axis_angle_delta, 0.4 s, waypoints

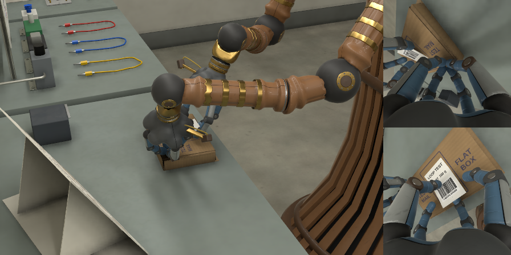R 650 19 67, 48 0 -88, -88 1 -48, 34, tips 0 -31 180, 60 0 179, 4 22 180, -60 0 179. L 750 120 58, -9 -50 -86, -4 86 -50, 5, tips 0 9 177, 13 -2 179, 0 -15 179, -13 -2 179. Base. Camera 1084 1423 847, -26 -84 -47, -95 32 -4

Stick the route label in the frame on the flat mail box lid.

right position: 0.0 -0.1 0.0; rotation: -0.83 0.55 -0.06 0.1; gripper: 2.2; thumb: 0.0 0.1 0.0; index: 0.0 0.0 0.0; middle: -0.9 -1.3 -0.4; ring: 0.0 0.0 0.0
left position: -0.1 -0.1 -0.4; rotation: 0.52 0.86 0.01 0.2; gripper: 1.4; thumb: 0.0 1.1 0.5; index: 0.0 0.2 0.0; middle: 0.0 0.1 0.0; ring: 0.0 0.2 0.0
base: 0.0 0.0 0.0
